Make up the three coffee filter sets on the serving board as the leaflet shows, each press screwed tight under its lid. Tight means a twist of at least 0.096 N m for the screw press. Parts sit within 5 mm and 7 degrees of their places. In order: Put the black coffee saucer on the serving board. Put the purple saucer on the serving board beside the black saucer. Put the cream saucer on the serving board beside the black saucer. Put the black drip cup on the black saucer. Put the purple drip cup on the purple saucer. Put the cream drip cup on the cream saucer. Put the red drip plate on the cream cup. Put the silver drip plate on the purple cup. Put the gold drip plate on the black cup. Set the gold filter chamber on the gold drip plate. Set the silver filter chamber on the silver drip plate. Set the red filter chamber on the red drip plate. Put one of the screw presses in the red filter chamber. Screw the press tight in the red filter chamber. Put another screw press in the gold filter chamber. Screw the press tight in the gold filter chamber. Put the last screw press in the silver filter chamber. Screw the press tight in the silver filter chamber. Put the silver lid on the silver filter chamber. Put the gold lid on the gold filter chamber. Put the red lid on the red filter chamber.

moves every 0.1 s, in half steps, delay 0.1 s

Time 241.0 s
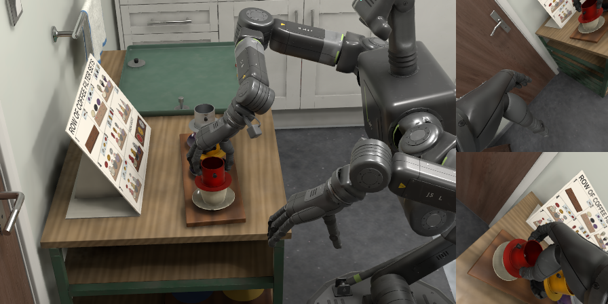C535 R486747592497599510401498485058t515508625i524581625m506581626r490543556l478542551e514690670 L534719492500600500597500474096t515512623i521394624m504394625r487393622l472396602e631690472

R504450507499496498500t500492500i500511500m500511500l500499502
R504432529497488499500t500495500r500498507l500499504e516468543
R504428559497478499500l500499503e526470579
R499440591497470499500r500501503l501498504e538484613
R494456608496466497500r500500502l501498503
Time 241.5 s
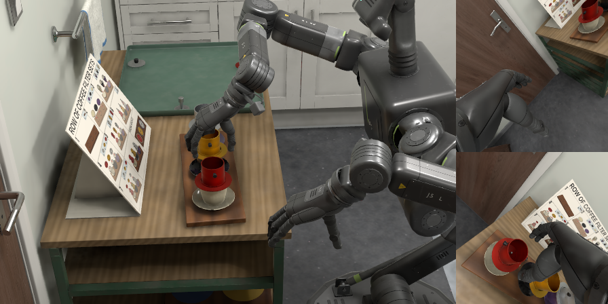C535 R486733601496600508404498473076t515501625i524591625m506592626r490541563l478540556e519685684 L534719492500600500597500474096t515512623i521394624m504394625r487393622l472396602e631690472

R490472617498466496500r500500502l501499504
R490480612499466498500t500501500r500499503l500500502
R490488601499470498500r500500501l500500502
R493494583497476499500r500499501
R497496554
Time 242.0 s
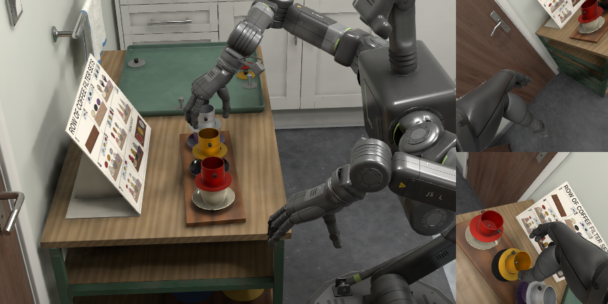C535 R484729627496600505414499448075t515502625i524592625m506592626r490540566l478539559e532691710 L534719492500600500597500474096t515512623i521394624m504394625r487393622l472396602e631690472

R499498523500494500500
hold
hold
hold
Rt500499500i499501500m500499499
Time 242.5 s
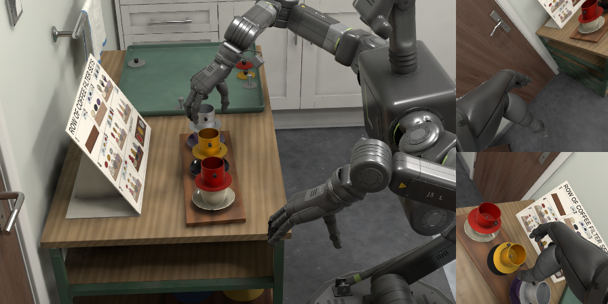C535 R484729628496600505415499447075t515502625i524592625m506592626r490540566l478539560e534692712 L534719492500600500597500474096t515512623i521394624m504394625r487393622l472396602e631690472

Rt500496500i497505500m499487497
Rt500492500i494509500m498464482
Rt500489499i493512499m499457463
Rt500490498i494509498m501467454
hold
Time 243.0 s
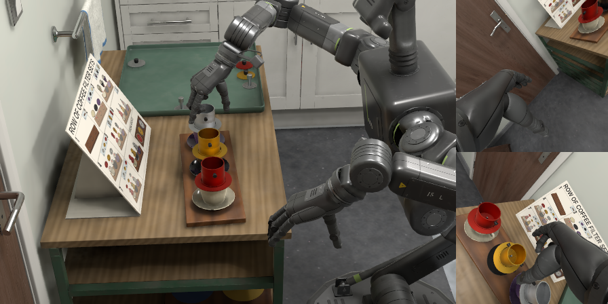C535 R484729628496600505415499447070t515491624i517604624m505547590r490540566l478539560e534692712 L534719492500600500597500474096t515512623i521394624m504394625r487393622l472396602e631690472

hold
Rm500499495
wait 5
Lr500501500
Li501500500m501500500r500518501l500505503
Li502500500r500547490l503533506
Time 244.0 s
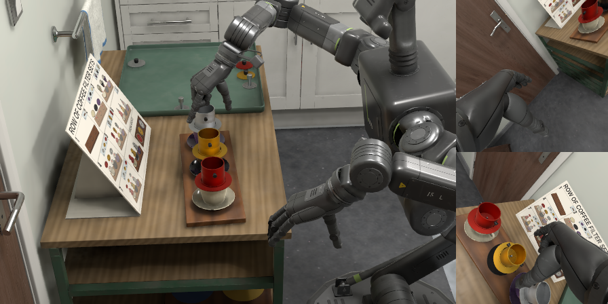C535 R484729628496600505415499447072t515488623i515605624m506544574r490540566l478539560e534692712 L534719492500600500597500474096t515512623i521394624m504394625r487394622l472396602e631690472

Lm502500500r502563461l507560489
Li502500500r503546449l507559460
Lr502521459l503532455
Lr501503482l501506468
Lr500500496l500499491
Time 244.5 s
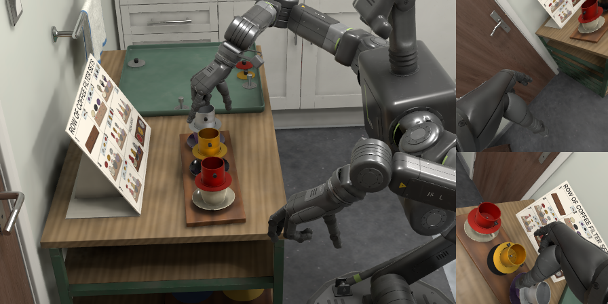C535 R484729628496600505415499447072t515488623i515605624m506544574r490540566l478539560e534692712 L534719492500600500597500474096t515512623i524395624m506394625r490461571l478462564e631690472

Lr500499495l501499495
hold
Lr500500498l501500498
Lr500500499
hold
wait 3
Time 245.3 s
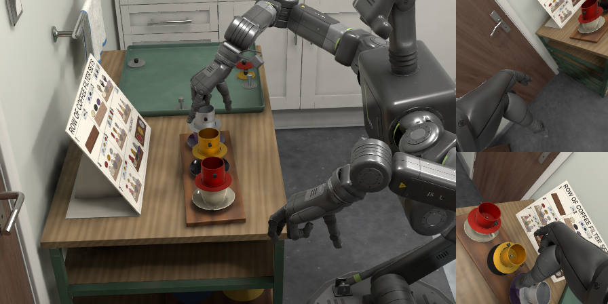C535 R484729628496600505415499447072t515488623i515605624m506544574r490540566l478539560e534692712 L534719492500600500597500474096t515512623i524395624m506394625r490460567l479461560e631690472

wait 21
R501496527500494500500t500510502i500496501e519502522 L477498508506492499500t500496501i500507501m500504500
R500496555499486498500t500515502i499491502e538508541 L451500515512486498500t500491501i500508501m500509500
R495496587499476498500t500517501i500488501e557522560 L422502528520478496500t500489501i500507501m500511500
R491496602497470499500t500512500i500491499e563528559 L406500537523474497500t500494500i500505500m500505500
R489502615497468499500t500511500e568534559 L399504545526470497500t500499500i500501500
R488506618498468496500t500512500i500494499e562528548 L400504547526468497500t500492501i500505500m500504500r500500499l500500499
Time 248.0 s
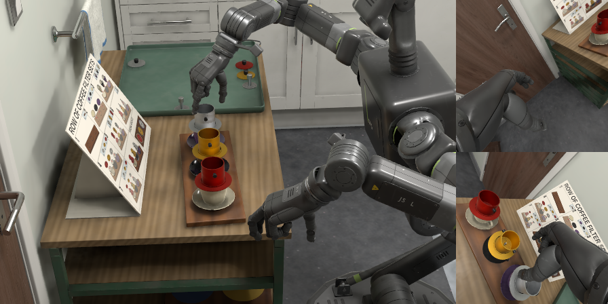C535 R482729647496600504426499432044t515508624i515590625m506544574r490540566l478539560e546697724 L516720499501599516600500491083t515502624i524405626m506403625r490460567l479461560e608704465

R486510621498466496500t500515500i500490500e555526539 L404502554527468499500t500499500i500501500m500502500
R484516622499466498500i500486500e546526530 L410500560526468502500
R487522620499466498500t500509500i500487500e540522524 L419504564524468503500
R493526617499466498500t500501500i500488500 L422508567525468505500
R493536610499466498500t500501500i500496500 L424510570526468506500
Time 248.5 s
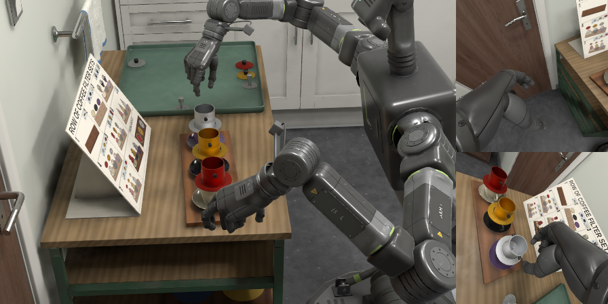C535 R479733672498600501445500416022t515523624i515575625m506544574r490540566l478539560e557702732 L496721512495594535599499516080t515501624i524406626m506406625r490460566l479461559e579722470

R491550602501466497500t500502500i499496500 L426514574525470509500
R491564593501466497500t500503499i500497499 L431514578525470509500
R494572582502468499500t501512497i501488497m500500498r500501498l501501498 L440514582525468512500
R496580564500470500500t500501500i500499500m500500501r500501500l501500500 L453516591525468512500
R497580545500474500500t501509499i501492499m500500499r500500499l501500499 L468518597525468514500
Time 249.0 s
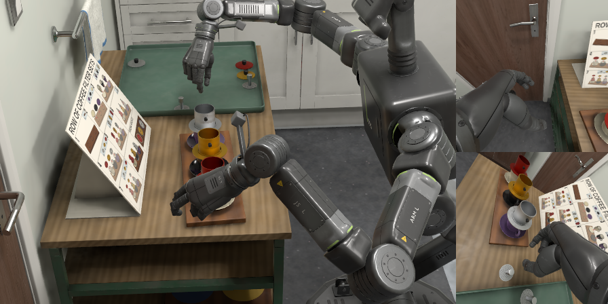C535 R477747695499600500469500405010t515529623i516565624m506543573r490540565l479539559e557707732 L479724530478584550592500540080t515501624i524406626m506405625r490460566l479461559e564731479

R497572524501478497500t500495502i499504502m500500502r500500501l500500501e477514487 L481518603525468514500
R499556512502482499500t500505499i500495499m500501500r500500499 L492516607524468515500
R499532503t499494501i499504501m500500501r500500501 L503518612522470515500
L516520610521470518500e454548570
Rt500495501m500500501 L534524606521468518500e458552575
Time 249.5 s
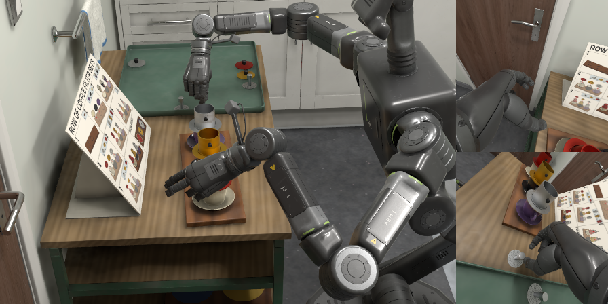C535 R476761700500600500484500401013t515528624i515567625m506543574r490540566l479539559e553710730 L475728559453568556577500564080t515501624i524406626m506405625r490460566l479461559e552742493

L549524601519468519500e465554582
L560526590518468520500e472560588
L564530581518470520500e483560586
L564536568516472521500e492556582
L559536559515474519500e497550574
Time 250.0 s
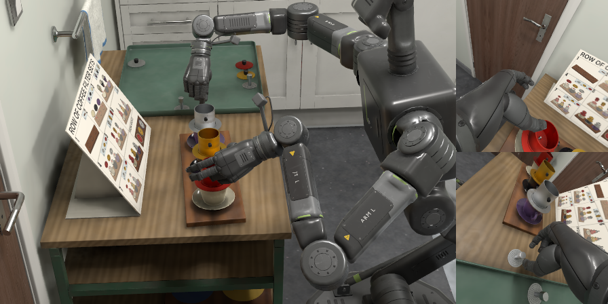C535 R476761700500600500484500401015t515525625i515568625m506544574r490540566l479539559e553710730 L486734578431552551560500580080t515501624i524406626m506405625r490460566l479461559e546756513

L545534542510480515500e504542559
L534530529508484511500e515540549
L518518513e515528528
hold
hold
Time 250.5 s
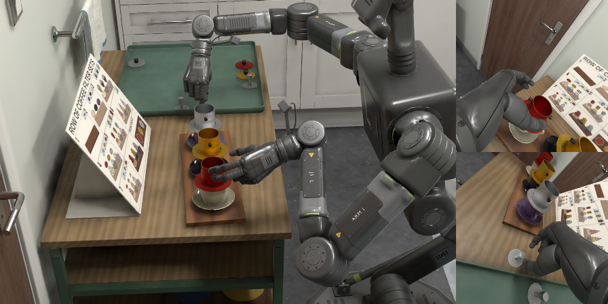C535 R476761700500600500484500401015t515525625i515568625m506544574r490540566l479539559e553710730 L494741586420541544548500588080t515501624i524406626m506405625r490460566l479461559e548764522

hold
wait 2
R504496498
R504496495 L503496496
hold
hold
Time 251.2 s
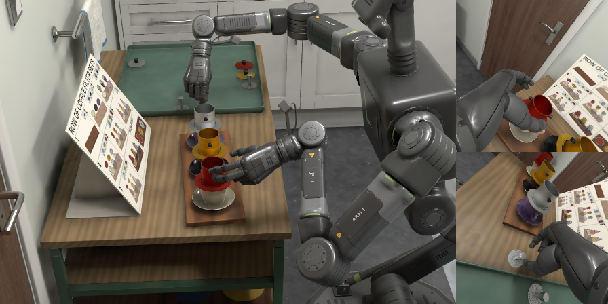C535 R477761700500600500484500401015t515525625i515568625m506544574r490540566l479539559e553710730 L494740586420541544549500587080t515501624i524406626m506405625r490460566l479461559e548763522

L504498498
hold
R502500499
R503510501
R504524500
R504528500
R504524498
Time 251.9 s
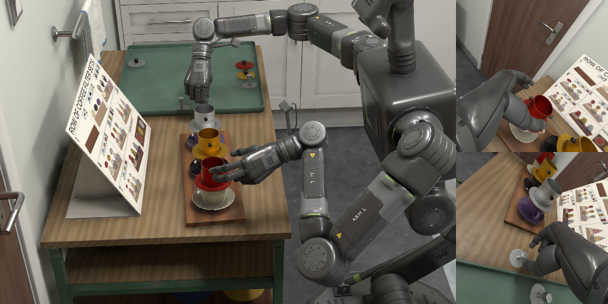C535 R477765700500600500484500401015t515525625i515568625m506544574r490540566l479539559e554711730 L494740586420541544549500587080t515501624i524406626m506405625r490460566l479461559e548764522

R502516499
R502512499t500504500i500497500
R502506499t500506500i500495500
R504502498t500506500
R504500498t500505500i500495500
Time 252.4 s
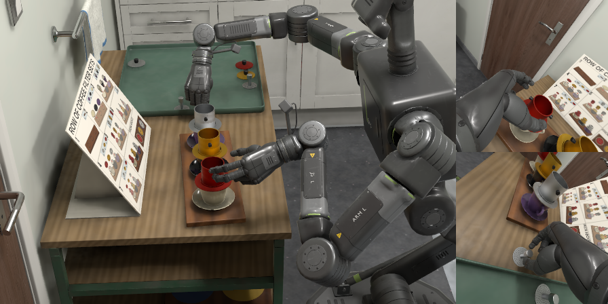C535 R477768700500600500484500401009t515530625i515564625m506544574r490540566l479539559e554712730 L494740586420541544549500587080t515501624i524406626m506405625r490460566l479461559e548764522

Rt500505500i501495500
Rt500505500i501495500
Rt500504499i500496499
Rt501510496i501490496m500500497r500500497l500500498
Rt501516494i502484494l501500497
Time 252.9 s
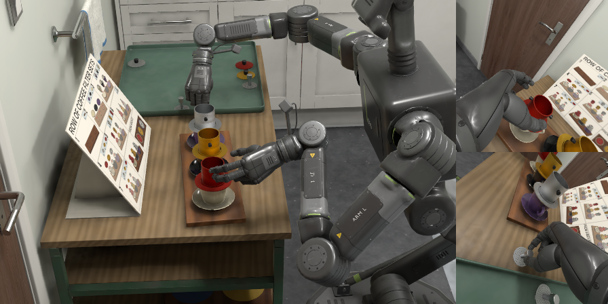C535 R477769700500600500484500401005t515533625i515561626m506544574r490540566l479539559e554712730 L494740586420541544549500587080t515501624i524406626m506405625r490460566l479461559e548764522

Rt502517494i503484494m500500497r500500497
R504486498500498500500t502517494i503484494m500500497r500500497l501501497 L500502500
R505466497500494500500m500500497r500500497 L495508503e508512507
R510436493500486500500m500500497l500500498 L488518507e517522514
R515410485500476500500m500500497r500500497l500500498 L481526510e520526516
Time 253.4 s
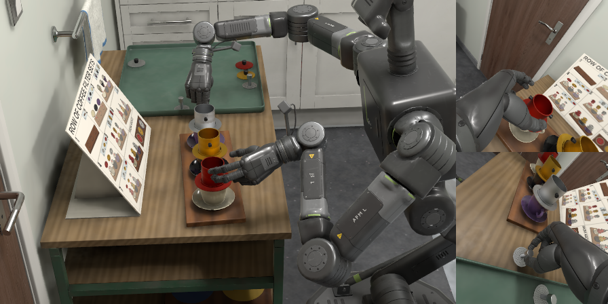C535 R478761700500600500489500401003t515534624i516561625m506544569r490540561l479540555e554711730 L492743587420541544549500587080t515501624i524406626m506405625r490460566l479461559e550765523

R521396471500468500500 L477530512
R526390452500462500500m500500497r500501497l500501498 L475528513
R535398434502460499500e479468486 L481524510
R539408420502460499500m500500497r500501498l500501498e478468485 L486516508
R541422408500462500500e472472481 L493510504t500493500i500505500m500506500
